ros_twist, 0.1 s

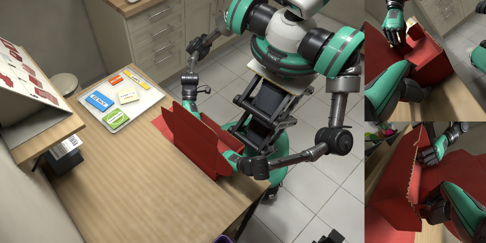R 533 -87 872, 56 -1 -83, 27 95 17, 0, tips 15 38 123, 21 49 124, 3 52 126, -12 53 120, -28 49 109. L 512 128 836, 0 -7 -100, 6 100 -7, 6, tips 18 -39 123, 22 -61 124, 4 -59 123, -13 -58 118, -27 -58 108. Base. Camera 965 362 1785, -41 -44 -80, -71 70 -3

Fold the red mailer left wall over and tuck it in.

right_twist: {linear: {x: 0.000, y: 0.000, z: 0.000}, angular: {x: 0.00, y: 0.00, z: 0.00}}
right_gripper: {position: 0.000}
right_thumb: {thumb_x: 0.000, thumb_y: 0.000, thumb_z: 0.000}
right_index: {index_x: 0.000, index_y: 0.000, index_z: 0.000}
right_middle: {middle_x: 0.000, middle_y: 0.000, middle_z: 0.000}
right_ring: {ring_x: 0.000, ring_y: 0.000, ring_z: 0.000}
right_little: {little_x: 0.000, little_y: 0.000, little_z: 0.000}
left_twist: {linear: {x: 0.000, y: 0.000, z: 0.000}, angular: {x: 0.00, y: 0.00, z: 0.00}}
left_gripper: {position: 0.000}
left_thumb: {thumb_x: -0.003, thumb_y: -0.026, thumb_z: -0.019}
left_index: {index_x: -0.005, index_y: 0.043, index_z: -0.021}
left_middle: {middle_x: 0.001, middle_y: 0.034, middle_z: -0.017}
left_ring: {ring_x: 0.007, ring_y: 0.023, ring_z: -0.012}
left_little: {little_x: 0.005, little_y: 0.021, little_z: -0.008}
cmd_vel: {linear: {x: 0.000, y: 0.000}, angular: {z: 0.00}}
